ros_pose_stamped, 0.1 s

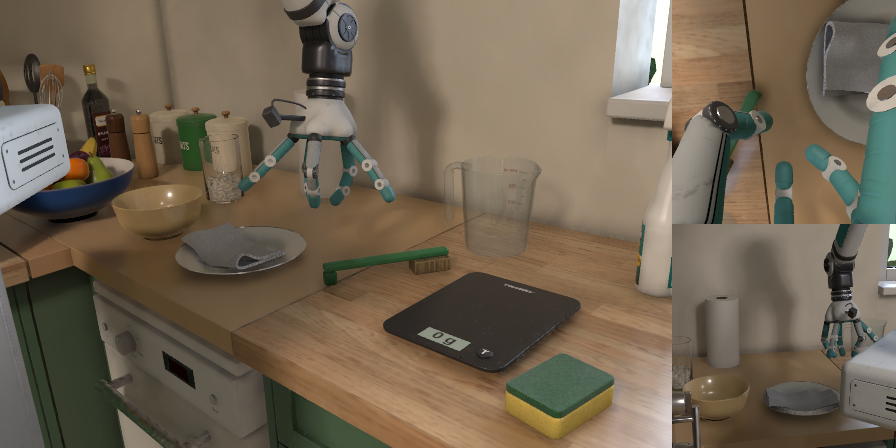R 411 -374 120, -18 11 -98, 95 -22 -20, 44, tips 0 -30 146, 112 -36 131, 18 24 147, -18 24 147, -112 -36 130. Camera -507 -408 390, 95 1 -32, -1 -100 -5
pose: {position: {x: 0.4109, y: -0.3739, z: 0.1204}, orientation: {x: -0.781, y: -0.616, z: 0.037, w: 0.098}}
gripper: {position: 0.0441}
thumb: {thumb_x: 0.0000, thumb_y: -0.0303, thumb_z: 0.1464}
index: {index_x: 0.1115, index_y: -0.0359, index_z: 0.1306}
middle: {middle_x: 0.0175, middle_y: 0.0241, middle_z: 0.1465}
ring: {ring_x: -0.0176, ring_y: 0.0243, ring_z: 0.1469}
little: {little_x: -0.1118, little_y: -0.0362, little_z: 0.1297}

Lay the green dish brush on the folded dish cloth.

pose: {position: {x: 0.4003, y: -0.4061, z: 0.1201}, orientation: {x: -0.738, y: -0.671, z: 0.025, w: 0.065}}
gripper: {position: 0.0436}
thumb: {thumb_x: 0.0000, thumb_y: -0.0302, thumb_z: 0.1463}
index: {index_x: 0.1130, index_y: -0.0362, index_z: 0.1290}
middle: {middle_x: 0.0170, middle_y: 0.0236, middle_z: 0.1465}
ring: {ring_x: -0.0180, ring_y: 0.0237, ring_z: 0.1462}
little: {little_x: -0.1132, little_y: -0.0364, little_z: 0.1286}
